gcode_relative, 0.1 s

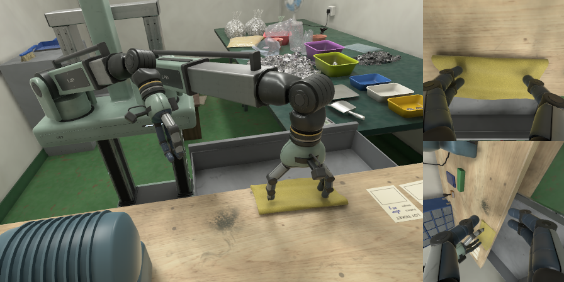R 499 243 1015, 62 25 -74, -69 -28 -67, 50, tips 0 -34 146, 12 33 147, -12 33 147. L 601 511 928, 0 0 -100, -6 -100 0, 105, tips 0 61 145, 12 -61 146, -12 -60 146. Camera 1004 300 1369, -83 5 -55, 12 99 -9

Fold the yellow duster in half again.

T1 G91 G1 X0.0 Y0.0 Z0.0 A0.0 B0.0 C0.0 S50.4
T2 G91 G1 X-1.5 Y1.5 Z-1.1 A0.0 B0.0 C0.0 S104.7
